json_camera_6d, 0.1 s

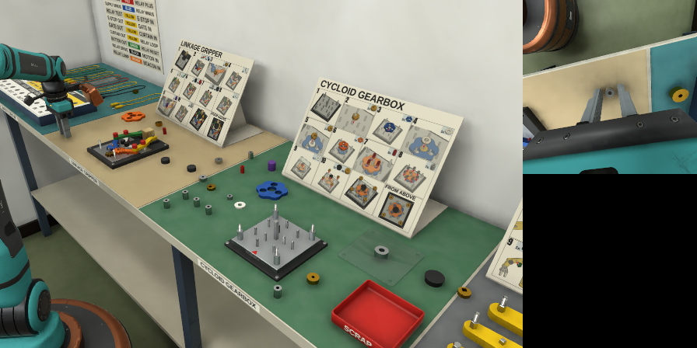R -684 -144 1520, 0 87 50, -70 -35 62, 28. Base. Camera 1498, 0 -87 -50
{"arm": {"position": [-0.684, -0.144, 1.520], "rotation": [-0.712, 0.351, -0.608, -0.702, -0.353, 0.619], "gripper": 0.028}, "base": [0.000, 0.000, 0.000]}

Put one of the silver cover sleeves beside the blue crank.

{"arm": {"position": [-0.684, -0.144, 1.520], "rotation": [-0.712, 0.356, -0.605, -0.702, -0.357, 0.616], "gripper": 0.000}, "base": [0.000, 0.000, 0.000]}
